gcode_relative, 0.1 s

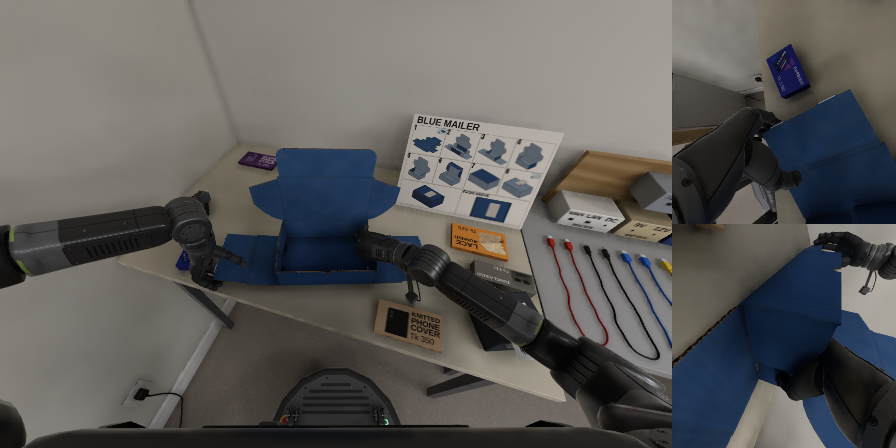R 494 -90 846, 85 4 -52, -4 100 1, 0, tips 15 41 122, 20 54 126, 4 53 125, -13 52 121, -28 48 109. L 393 282 847, 9 -49 -87, 16 -85 50, 63, tips 15 -8 124, 21 -86 125, 4 -85 125, -12 -86 121, -27 -89 109. Base. Head 0 49. Camera 79 2 1409, 64 0 -76, 0 -100 0

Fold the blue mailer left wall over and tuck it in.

T2 G91 G1 X-0.1 Y-1.9 Z5.5 A0.0 B0.0 C0.0 S62.4
